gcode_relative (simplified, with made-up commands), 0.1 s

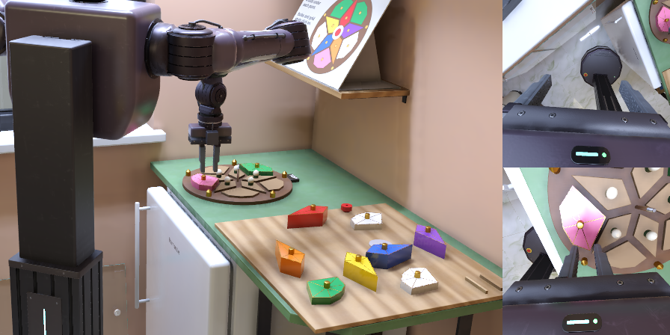R 469 -143 76, 1 0 -100, 49 -87 1, 24. L 358 219 415, 0 0 -100, 0 -100 0, 110. Base. Camera -1447 -763 755, 92 24 -32, 27 -96 5

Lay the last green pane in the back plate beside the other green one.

T1 G91 G1 X-18.6 Y-15.1 Z1.1 A0.2 B0.1 C-1.5 S28.2
T2 G91 G1 X-0.1 Y-0.4 Z0.1
